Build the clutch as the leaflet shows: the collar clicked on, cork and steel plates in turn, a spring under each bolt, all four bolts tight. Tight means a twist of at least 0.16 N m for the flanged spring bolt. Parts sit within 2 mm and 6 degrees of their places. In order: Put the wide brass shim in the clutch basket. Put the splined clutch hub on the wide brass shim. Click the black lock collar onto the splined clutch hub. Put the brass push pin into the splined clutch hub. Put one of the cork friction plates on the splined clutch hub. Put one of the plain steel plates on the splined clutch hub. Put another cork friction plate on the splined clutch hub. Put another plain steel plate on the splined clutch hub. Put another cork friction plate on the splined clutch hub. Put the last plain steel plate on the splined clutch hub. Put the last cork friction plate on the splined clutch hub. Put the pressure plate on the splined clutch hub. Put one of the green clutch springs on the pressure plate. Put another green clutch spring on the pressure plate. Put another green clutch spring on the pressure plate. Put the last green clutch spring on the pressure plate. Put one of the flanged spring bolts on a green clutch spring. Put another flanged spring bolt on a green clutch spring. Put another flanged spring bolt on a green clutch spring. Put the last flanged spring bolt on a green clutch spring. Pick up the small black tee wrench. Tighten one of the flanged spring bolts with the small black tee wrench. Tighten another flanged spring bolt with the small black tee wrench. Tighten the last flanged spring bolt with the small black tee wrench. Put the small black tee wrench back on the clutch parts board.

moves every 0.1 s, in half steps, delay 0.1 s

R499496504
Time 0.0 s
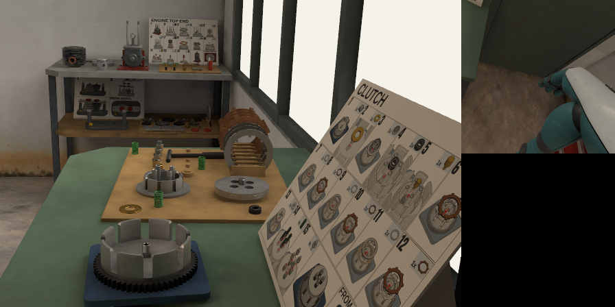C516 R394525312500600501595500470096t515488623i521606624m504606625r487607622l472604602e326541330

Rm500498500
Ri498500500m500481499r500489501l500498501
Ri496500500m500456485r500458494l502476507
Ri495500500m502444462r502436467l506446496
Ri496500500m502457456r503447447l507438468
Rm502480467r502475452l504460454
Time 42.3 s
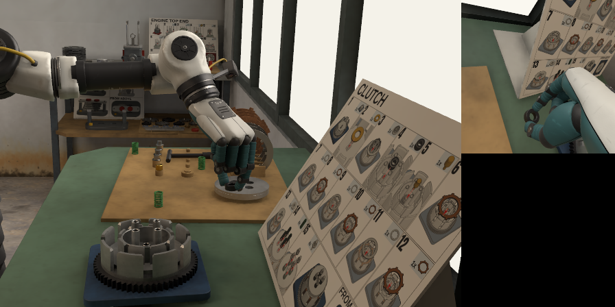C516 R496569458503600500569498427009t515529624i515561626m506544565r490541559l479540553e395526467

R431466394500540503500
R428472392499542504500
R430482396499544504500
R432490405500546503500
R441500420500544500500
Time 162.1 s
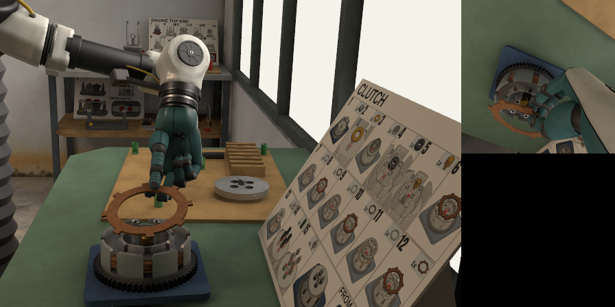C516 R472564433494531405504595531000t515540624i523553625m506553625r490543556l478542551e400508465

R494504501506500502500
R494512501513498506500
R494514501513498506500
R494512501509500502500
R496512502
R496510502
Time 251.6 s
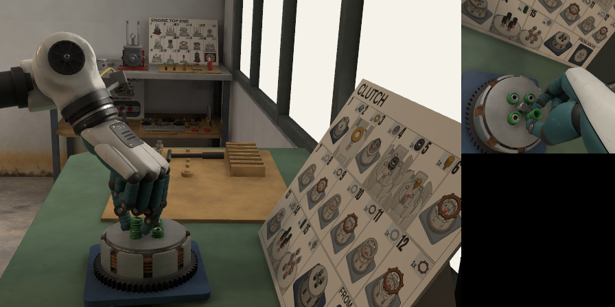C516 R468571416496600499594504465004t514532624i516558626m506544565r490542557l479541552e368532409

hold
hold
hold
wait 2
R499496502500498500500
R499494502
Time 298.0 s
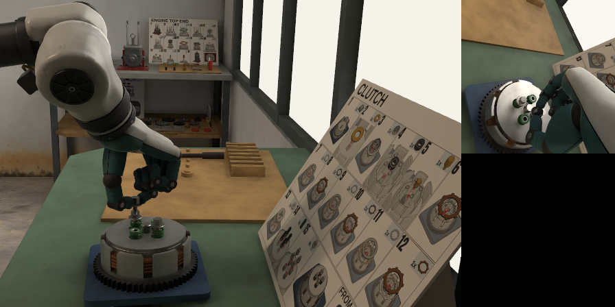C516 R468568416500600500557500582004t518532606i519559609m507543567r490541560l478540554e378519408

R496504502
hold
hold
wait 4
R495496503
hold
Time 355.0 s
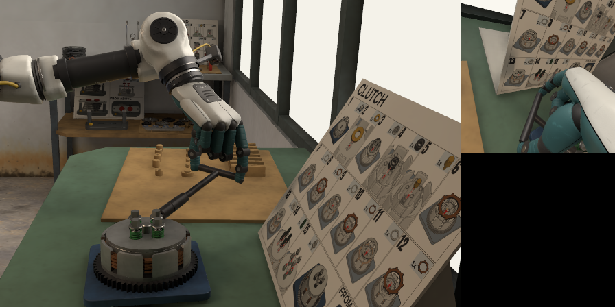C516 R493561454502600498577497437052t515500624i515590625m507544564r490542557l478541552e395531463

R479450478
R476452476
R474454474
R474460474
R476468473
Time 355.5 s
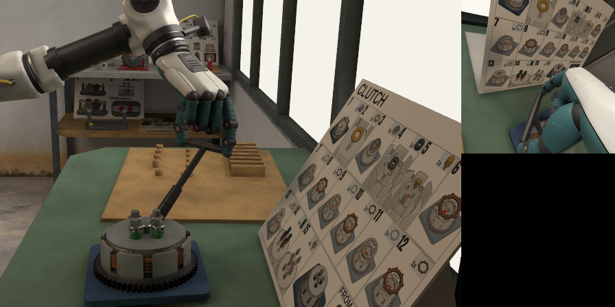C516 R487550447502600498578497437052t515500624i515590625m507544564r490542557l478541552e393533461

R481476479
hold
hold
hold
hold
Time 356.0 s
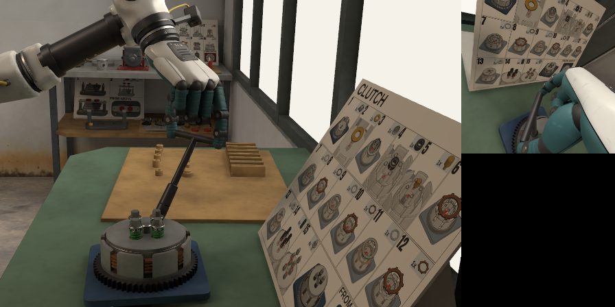C516 R485547445502600498577498437052t515500624i515590625m507544564r490542557l478541552e393534459

R491490493502502501500
R482482484
R477480477
R477482477
R477484477
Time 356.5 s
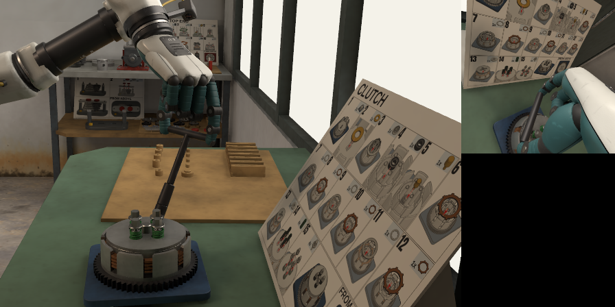C516 R482545440501600499577499436052t515500624i515590625m507544564r490542557l478541552e392536457

R477484477
R476486476
R476488476
R476490473
R477492474
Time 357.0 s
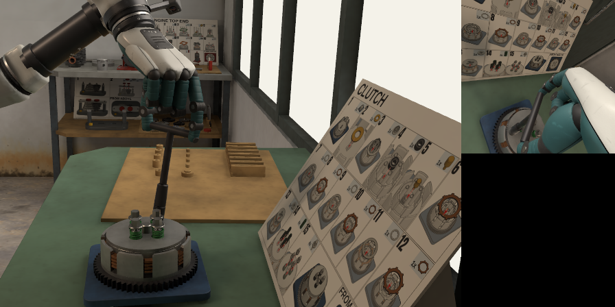C516 R476542433501600499577498436052t515500624i515590625m507544564r490542557l478541552e391539453

R477494477
R481494482
R487494490
R494496498
hold
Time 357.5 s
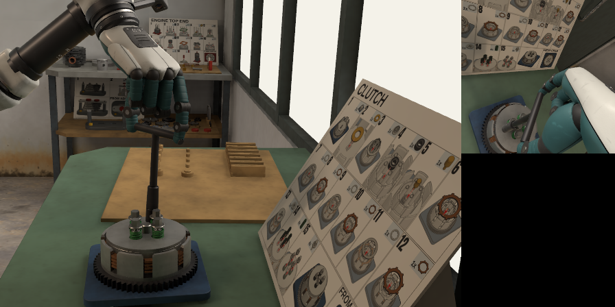C516 R473542429501600499577499436052t515500624i515590625m507544564r490542557l478541552e389541450

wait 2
Rt499511501i501489501
R497494500t499517500i501483500
Rt500519500i502481500m500501499r500501499
R496492502
R498486503l500500499
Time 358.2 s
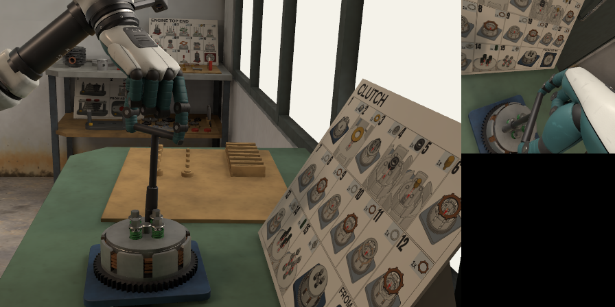C516 R473542429501600499577499436052t514501624i516590625m507545564r490542557l478541552e389541450

R498476503i500482500
R499470502
R499470502
R497480500
R496490502
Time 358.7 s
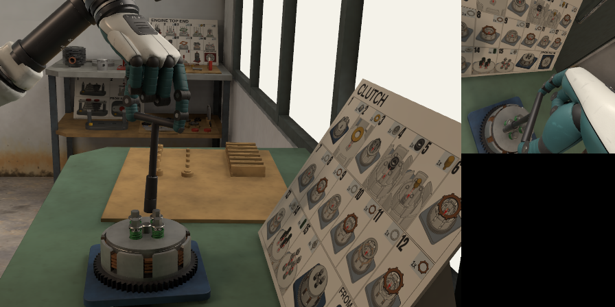C516 R473537429501600499577499436052t514501624i515590625m507545563r490543556l478541551e392539450

hold
hold
hold
Rt502518501m500500499
R500496503
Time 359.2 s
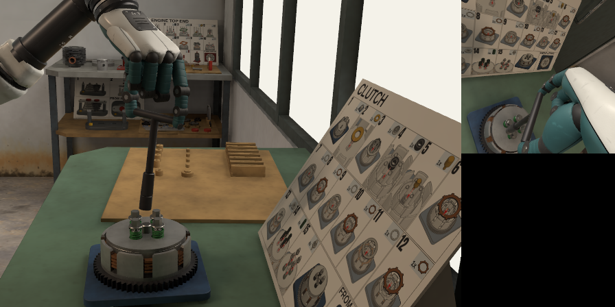C516 R472537429501600499577499436052t514501624i515590625m507545563r490543556l478541551e391539450

hold
hold
hold
R496494502
R496486502e500492497
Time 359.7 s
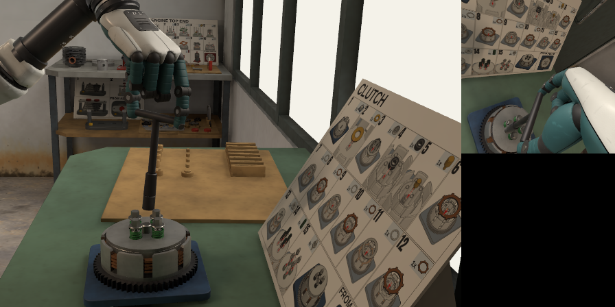C516 R473537429501600499577499436052t515501625i515590625m507545562r490543556l478541551e392538450

R496470502501500498500e500476497
R499452502e500458497
R499442502e501448496
R498442503e501446498
R496450502e498452496
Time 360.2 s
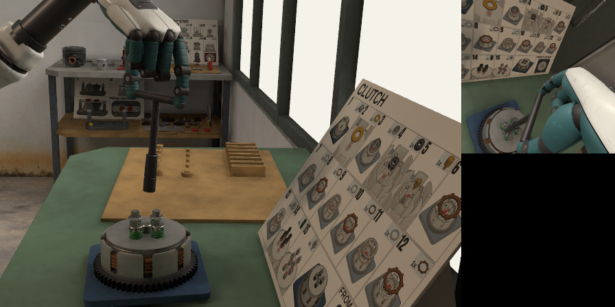C516 R473527429502600500577498436052t515501625i515590625m507545562r490543556l478541551e392528450

R499456502e497454498
R499458502e497456498
R499456502e497456498
R496458502e497458498
R496460502e497460498
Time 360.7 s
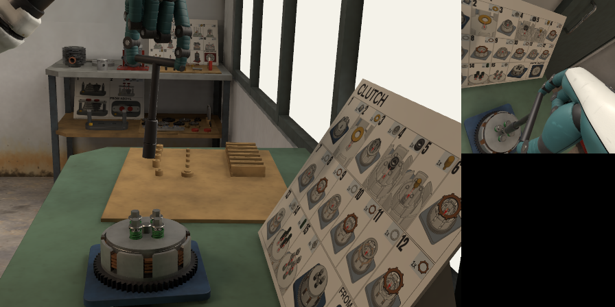C516 R473516429501600499577499436052t515501625i515590625m507545562r490543556l478541551e391517450

R496470502e492466497
hold
hold
hold
hold
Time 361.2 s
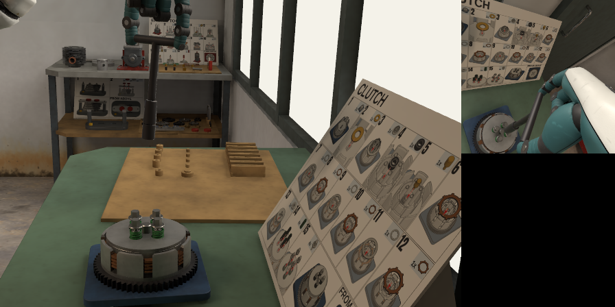C516 R472512429501600500577499436052t515501625i515590625m507545562r490543556l478541551e390513450

hold
R499494502499498502500
R500498503499492504500
R502504504501484506500
R503510502501476508500
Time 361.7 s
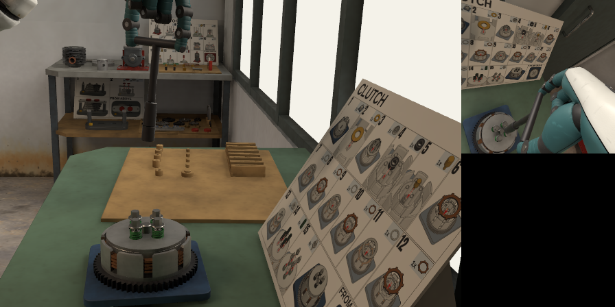C516 R473512430499600499579500439052t515501625i515590625m507545562r490543556l478541551e391512449

R504514501501468511500t500518500i501481500
R504514501503464510500
R503512500502462507500
R502512501502462507500
R502510501502462507500
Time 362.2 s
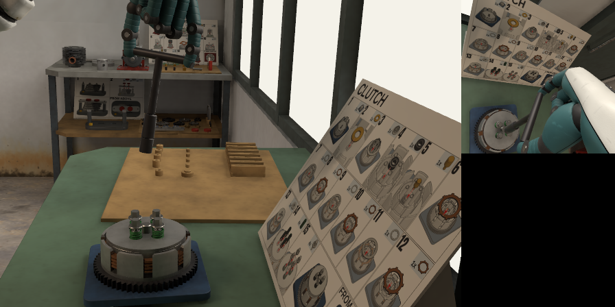C516 R474517429491600499593508465052t515501624i515590626m507545562r490543556l478541551e391513442

R503510502504460508500
R503512500504460508500
R502512501504460508500
R500512500502460507500
R500512500502462507500
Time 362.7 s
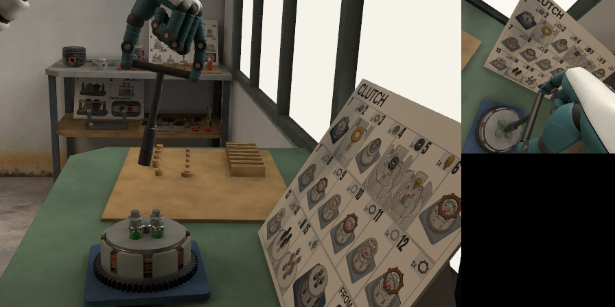C516 R475521429484599498599516500052t514501624i515590626m507545562r490543556l478541551e392512435

R499512502504462508500
R499510502504462508500
R497510500504462508500
R497512500502464507500
R496516502503466505500
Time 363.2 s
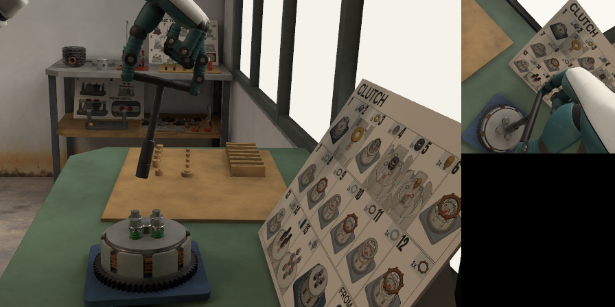C516 R475526429478597494591522534052t514501624i515590626m507545562r490543556l478541551e395509429

R496520502502474504500
R496520502502484501500
R496516502502492501500
R496512502
R499508502
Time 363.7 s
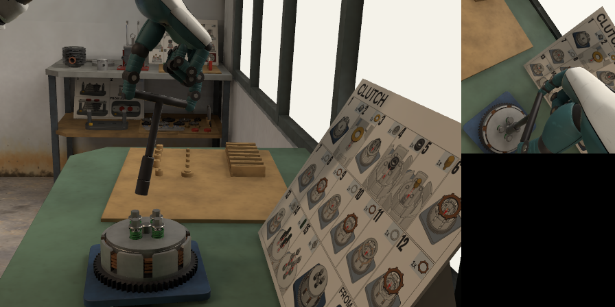C516 R475531429477597492584524549052t514501624i515590626m507545562r490543556l478541551e394509428

R499504502
R498502503
R496502502
hold
hold
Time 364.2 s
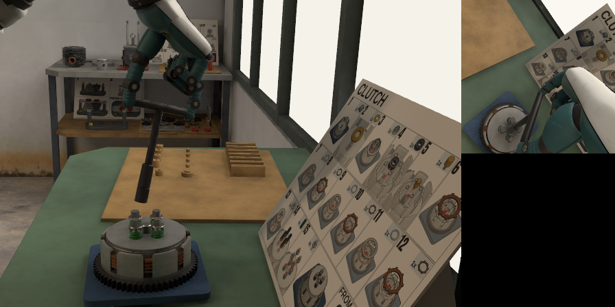C516 R475534429477597492584524549052t514501624i515590626m507545562r490543556l478541551e394509428

R499494502
hold
hold
hold
hold
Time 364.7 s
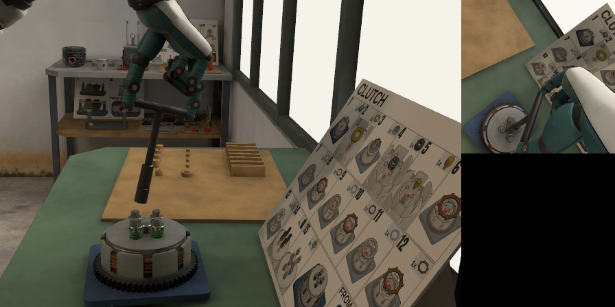C516 R475533428477597492584524549052t514501624i515590626m507545562r490543556l478541551e394509428

R497498500502500501500
R497500500505502504500
R497500500508502503500
R499500502508502503500
R500502500508502503500
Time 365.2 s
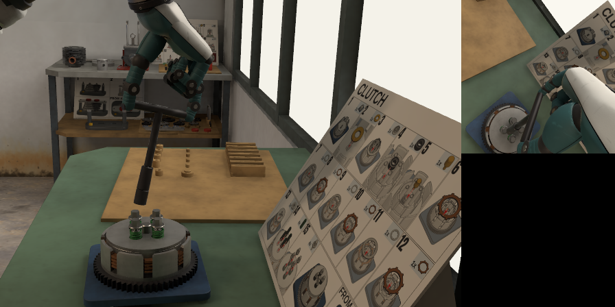C516 R475534428475597496584524549052t514501624i515590626m507545562r490543556l478541551e394508426

R500502500508502503500
R497500500506502502500
R497498500505502504500
R499498502505502504500
R499498502
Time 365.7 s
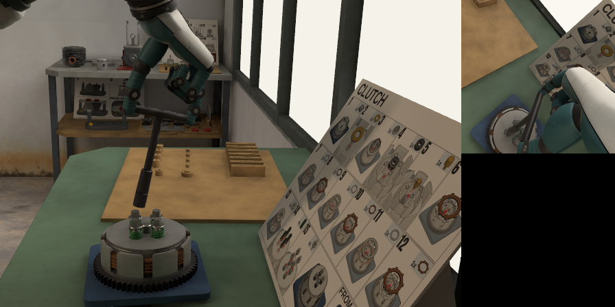C516 R475536428471596502584524549052t514501624i515590626m507545562r490543556l478541551e395507425

R499498502
R496500502
R496500502
R498500503
R499500502
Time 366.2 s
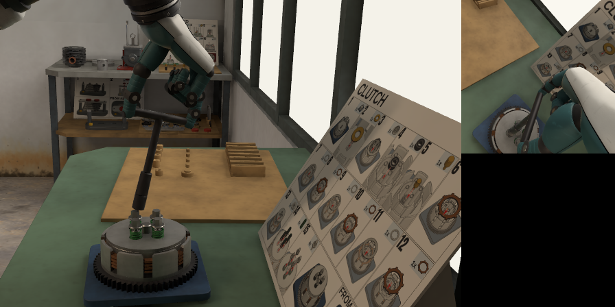C516 R475537428471596503584524549052t514501624i515590626m507545562r490543556l478541551e395507424

R499500502
R497500500
R496500502
R496500502
R498496503
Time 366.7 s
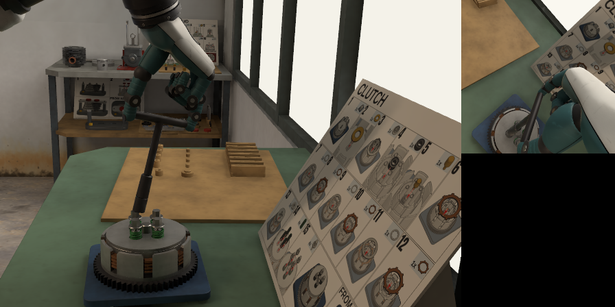C516 R475537428471596503584524549052t514501624i515590626m507545562r490543556l478541551e395508424

hold
hold
R497496500
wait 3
R494496501
R493496499502500501500
R491496498
R490496497
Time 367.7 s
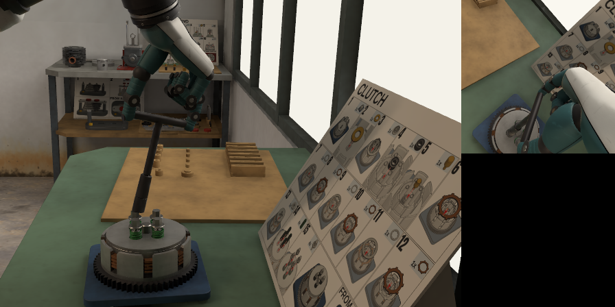C516 R475537428471596504584524549052t514501624i515590626m507545562r490543556l478541551e394508424

R490496500501500498500
R493494499
R493494499501500498500
R491494498502500497500
R491496498502500494500
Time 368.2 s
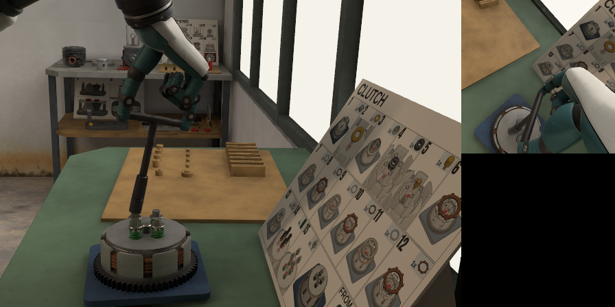C516 R473537427472596505584522550052t514501624i515590626m507545562r490543556l478541551e392510422

R490494497502500494500
R488494496505500494500
R487494494506500492500
R485494493505500491500
R484494495505500491500
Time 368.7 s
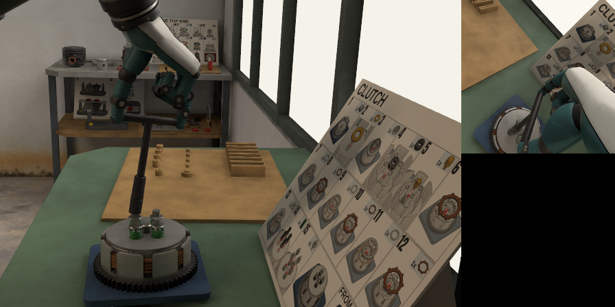C516 R471537426478597509585515550052t514501624i515590626m507545562r490543556l478541551e387513416

R485494496505500491500
R485494496506500492500
R487494494506500492500
R487494494505500491500
R488496496503500492500
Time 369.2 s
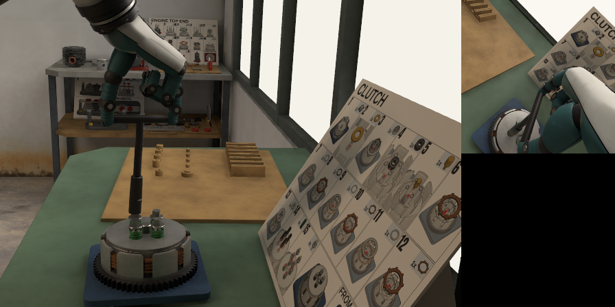C516 R468537424486598513586505551052t514501624i515590626m507545562r490543556l478541551e380516410

R488496498504500495500
R493498499504500495500
R493502499
R493504499502500497500t502518500
R496504499502500497500
